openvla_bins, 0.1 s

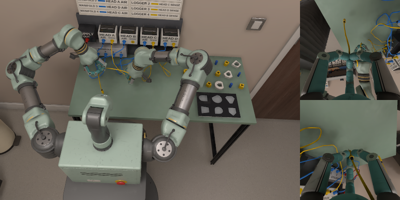R -108 -116 1307, -32 37 87, -88 23 -42, 6, tips 0 -9 146, 11 6 146, -11 6 146. L -243 -145 1164, 36 51 78, -24 -76 61, 0, tips 0 7 134, 7 -5 134, -7 -5 134. Base. Camera 2035, 5 -53 -85

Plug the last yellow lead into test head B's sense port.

128 119 125 138 132 119 0 128 128 128 128 128 128 128 128 128 127 126 130 125 125 123 0 128 128 128 128 128 128 128 128 128 128 128 128
